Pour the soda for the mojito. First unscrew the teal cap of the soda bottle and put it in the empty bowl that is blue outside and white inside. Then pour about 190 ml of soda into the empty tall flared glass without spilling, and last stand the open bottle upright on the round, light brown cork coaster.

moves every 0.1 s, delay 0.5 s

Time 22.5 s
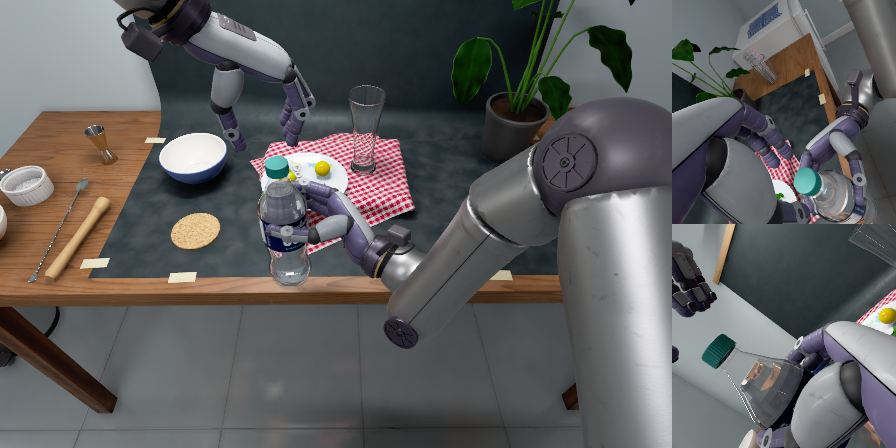C548 R476611354400493498499499600059t517517637i526593638m505593638r485592634 L477577357498600500404498471050t517482637i526415638m506415638r485415634

R495501507500502501500i500481498r497496499 L493503509500505500500
R498500503i500481498r497496499
Ri500481498r497496500 L499500500
Ri500481498r497496500
Ri500481498r497496500
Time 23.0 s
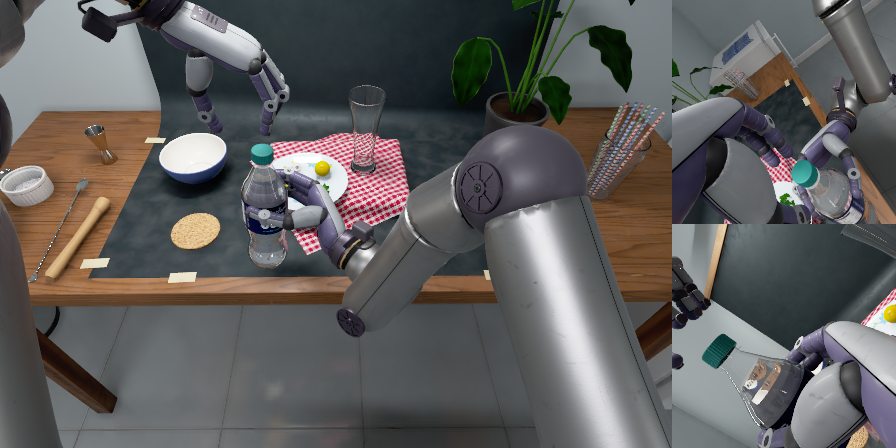C548 R468613365401486509509499600059t517517637i526593638m505593638r484592634 L468580368500600500400500496052t516483637i526415638m505414638r485414634

R499500500500500499500i500481498r497496500 L500501500500501500500
R498504500501500497500i500481498r497496500 L500503500500504500500
R497507501501500495500i500481498r497496500 L501505501500506500500
R497509501501501494500i500481498r497496500 L501505501499507500500
R497509500i500481498r497496500 L501505501499508500500
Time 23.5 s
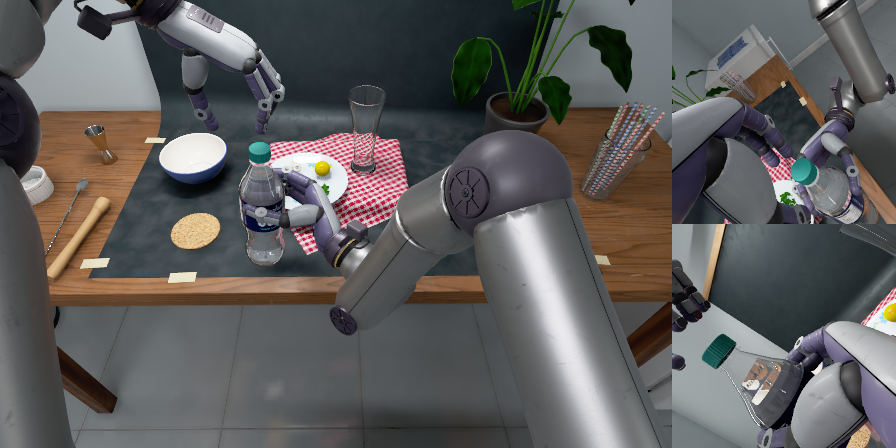C548 R467614367402486510510499599059t517517637i526593638m505593638r484592634 L467581370500600500400500499052t516483637i526415638m506414638r485414634

R498508499500500498500i500481498r497496500 L501507501500508500500
R500506500i500481498r497496500 L501507501500508500500
Ri500481498r497496500 L501506500500508500500
R500504500t502520496i500489499m500494499r498498500 L501505501500507500500
R500503499t499502500i500499500m500499500r499500500 L500504501500506500500
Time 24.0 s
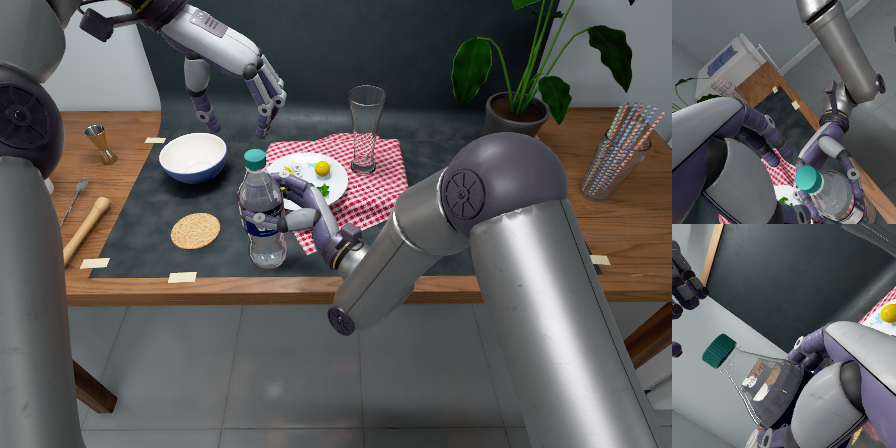C548 R466618367401492510511497599059t517517637i526593638m506593638r484592634 L467583370500600500400500508052t516483637i526415638m506414638r485414634

Rt499499500i500501500m500501500r500501500 L500504501500504500500
Rt499499500i500501500m500501500r500502500
Rt499500500i500501500m500502500r500503500
Rt499499500i500502500m500502500r500503500
Rt499491499i501507500m500508500r499507500
